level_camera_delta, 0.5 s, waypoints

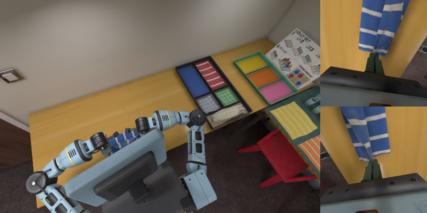R -72 1031 345, -6 99 13, -39 -14 91, 2. L -283 1032 256, -5 99 13, 40 14 -91, 2. Base. Camera 1943, 4 89 46, 100 -4 0

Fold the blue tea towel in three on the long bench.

R498502503497500499498 L498502503496500499498 B500500500
